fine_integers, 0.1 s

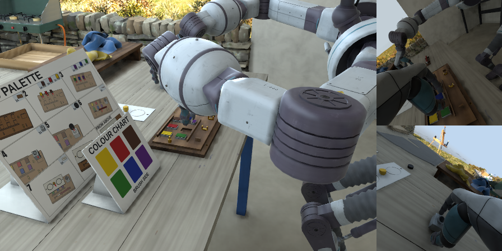R 804 -116 33, 0 0 -100, 100 1 0, 37, tips 22 19 153, 22 97 155, 8 54 93. L 588 263 81, 0 1 -100, -1 100 1, 17, tips 22 -39 153, 30 -76 154, 5 -76 154. Base. Camera 315 1128 540, 26 -84 -48, -95 -30 -1
80374,-11552,3267,22088,22338,-71,3659,2162,1858,15309,2160,9669,15496,849,5445,9310,58761,26349,8095,130,-31372,-81,1671,2187,-3888,15294,3023,-7607,15413,547,-7591,15439,0,0,0

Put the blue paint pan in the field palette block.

80307,-11527,3248,22087,22341,-62,3636,2185,1840,15308,2157,9681,15495,831,5476,9279,59481,24362,6617,67,-31394,-40,198,2252,-4709,15067,3003,-7047,15255,567,-7325,15326,-10,2,0
